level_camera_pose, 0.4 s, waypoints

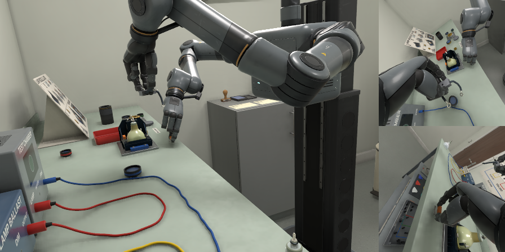R -92 290 949, -32 94 -12, 8 -10 -99, 8, tips 17 29 124, 25 61 125, 6 45 63, -14 43 56. L -120 95 759, 1 100 0, 57 -1 -82, 15, tips 16 -31 123, 25 -61 125, 6 -62 124, -14 -43 56. Base. Camera 322, -3 26 96, 99 10 0
R477573487468594488508490401008t500500500i500500500m500500500r500500500 L470524440501600500557499418015t500500500i500500500m500500500r500500500 B500500500

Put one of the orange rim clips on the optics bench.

R477575487468594488508490401000t501505499i500495498r500499500 L470524440501600500557499418001t503481494i499511497m500507497
